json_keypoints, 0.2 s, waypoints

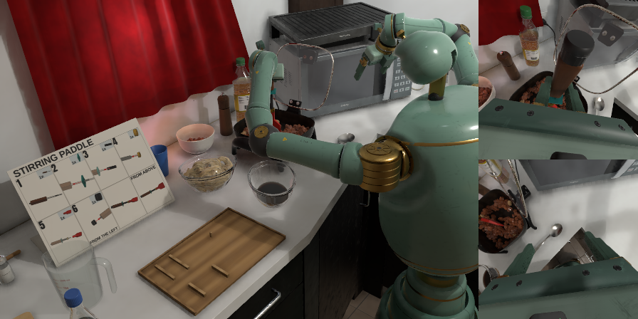R 441 -202 1193, 48 -12 -87, -26 -96 -1, 98. L 682 49 1189, 56 -61 -57, -74 -67 0, 26. Base. Camera -498 1089 1801, 69 -51 -51, -63 -77 -8
{"right": {"points": [383.7, -187.2, 1297.8, 456.8, -144.5, 1194.2, 425.6, -258.8, 1192.8]}, "left": {"points": [614.8, 121.7, 1257.3, 664.6, 33.2, 1189.4, 698.8, 64.4, 1189.5]}, "base": [0.0, 0.0, 0.000]}

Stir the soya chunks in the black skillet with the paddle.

{"right": {"points": [383.3, -187.2, 1297.9, 456.5, -144.6, 1194.3, 425.3, -258.8, 1193.0]}, "left": {"points": [596.8, 106.7, 1257.8, 655.8, 26.7, 1189.9, 670.8, 40.3, 1189.8]}, "base": [0.0, -0.1, 0.000]}
